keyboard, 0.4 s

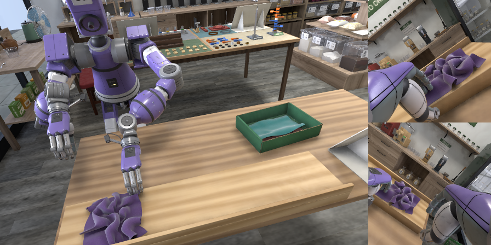R -415 480 563, 9 95 -30, 27 -31 -91, 38, tips 15 20 125, 21 73 125, 4 73 125, -13 74 122. L -218 600 501, 8 93 -36, -20 37 91, 40, tips 15 -19 124, 21 -74 125, 4 -74 125, -13 -75 122. Base. Camera 658, -4 57 82, 100 7 0

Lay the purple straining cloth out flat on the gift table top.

R> x1 L> f16 w1 k1 thumb 0 -2 0 ring 0 3 0
